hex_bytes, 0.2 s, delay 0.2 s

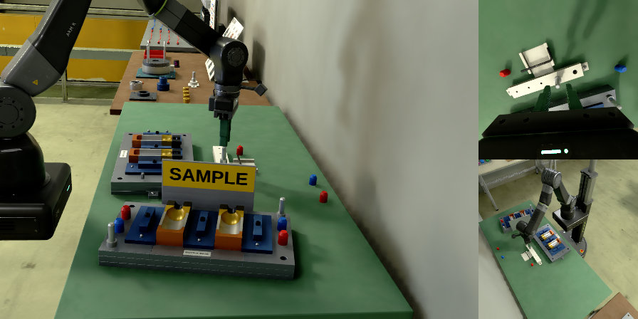R -10 456 1277, 0 100 0, -14 0 -99, 30. Base. Camera 1412, 2 37 93, 100 -6 0

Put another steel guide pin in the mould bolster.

7FB7FB917800800800BA2800800800
